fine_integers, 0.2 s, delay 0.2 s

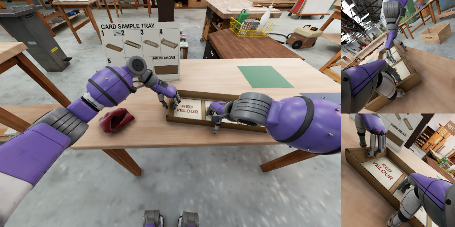R 460 -165 859, -3 0 -100, 99 10 -3, 81, tips 15 -1 124, 21 94 126, 4 96 125, -13 95 122. L 529 23 872, -1 -13 -99, 10 99 -13, 16, tips 16 -33 125, 23 -65 126, 3 -64 123, -14 -63 121. Base. Camera 170 4 1274, 62 3 -78, 4 -100 0
45994,-16482,85890,-20934,-23145,354,8081,1464,-66,12405,2138,9425,12581,358,9605,12525,-1257,9465,12180,52864,2281,87227,-1506,-31269,2041,1641,1555,-3271,12537,2262,-6466,12554,301,-6357,12251,-1361,-6279,12068,0,0,0

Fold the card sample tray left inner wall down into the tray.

45829,-16907,84842,-20904,-22803,848,8122,1472,-56,12408,2144,9419,12584,66,9727,12721,-1251,9517,12202,53128,2492,85811,-1487,-31401,109,3411,1547,-2438,12437,2165,-7122,12560,392,-7614,12479,-1262,-7294,12172,-1,0,0
